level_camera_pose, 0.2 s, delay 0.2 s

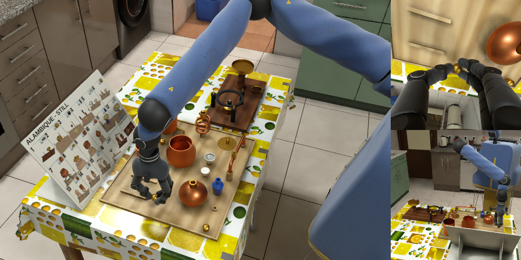R -130 979 763, 0 100 0, 99 0 -17, 9, tips 0 -17 176, 15 13 178, -15 16 178. Base. Camera 1046, 0 67 74, 100 0 0
R467745441500600500599500483009t500500500i500500500m500500500 B500500500

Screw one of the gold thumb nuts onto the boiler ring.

R468726441500600500599500483000t500510496i500493498m500490496
